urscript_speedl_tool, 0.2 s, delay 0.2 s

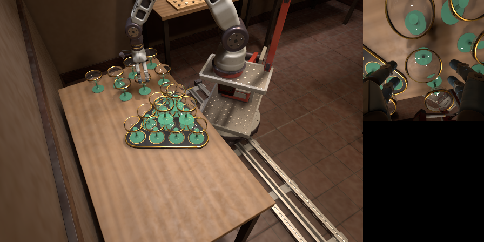R -223 804 1055, 1 100 0, -23 0 97, 103, tips 19 -60 147, 18 60 147, -18 59 147, -18 -60 147. Base. Camera 927, -2 75 67, 100 2 0

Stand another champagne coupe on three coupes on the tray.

speedl(in_tool([0.006, 0.002, 0.042, 0.00, 0.00, 0.00]), a=5)
rq_move(45)
set_thumb([0.000, 0.000, 0.000])
set_index([0.000, 0.000, 0.000])
set_middle([0.000, 0.000, 0.000])
set_ring([0.000, 0.000, 0.000])
set_base([0.000, 0.000, 0.00])
